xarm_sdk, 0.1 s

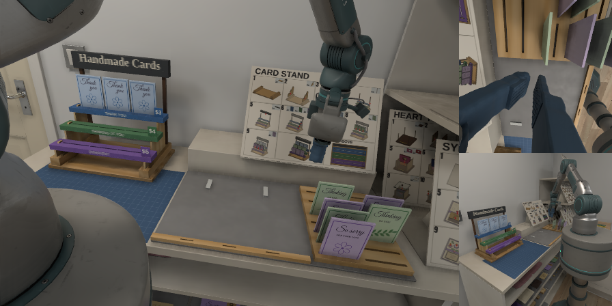R 292 -570 193, 6 -2 -100, -82 57 -6, 11. Base. Camera -216 -193 478, 86 -25 -45, -24 -97 8
arm.set_servo_cartesian([291.6, -570.0, 193.1, -176.6, 0.9, -125.0])
arm.set_gripper_position(100)
base.move(0.0, 0.0, 0.0)

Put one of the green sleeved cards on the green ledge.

arm.set_servo_cartesian([263.4, -601.1, 180.3, -176.3, -0.1, -116.5])
base.move(0.0, -0.1, 0.0)
